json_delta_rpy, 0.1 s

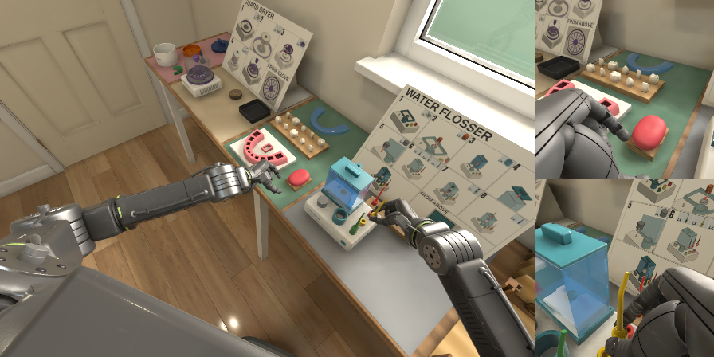R 517 -99 109, 10 62 -78, 99 -15 0, 3, tips 13 29 104, 13 50 105, 6 38 53, -9 36 47, -18 35 43. L 520 156 110, 23 -60 -77, -93 -36 1, 24, tips 13 -14 104, 13 -64 105, 5 -37 62, -8 -34 56, -18 -33 50. Base. Camera 122 28 684, 56 22 -80, 37 -93 0

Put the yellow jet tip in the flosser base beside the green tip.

{"right": {"position": {"x": -0.6, "y": 2.6, "z": -1.2}, "grip": 0.00, "thumb": {"thumb_x": -1.0, "thumb_y": -3.1, "thumb_z": 1.0}, "index": {"index_x": -1.0, "index_y": 2.9, "index_z": 0.9}}}
